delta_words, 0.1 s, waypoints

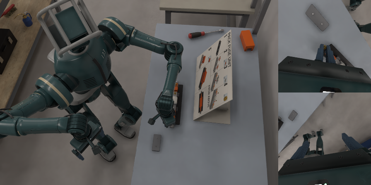R -276 1059 386, 0 100 0, -62 0 -78, 110. L 29 1302 582, 0 100 -1, -41 1 91, 9. Base. Camera 1392, -7 86 51, 100 8 0

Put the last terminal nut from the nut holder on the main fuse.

R right 0 L right 27 down 3 away 73 tipaway 1 ccw 17 close 9 B500500500
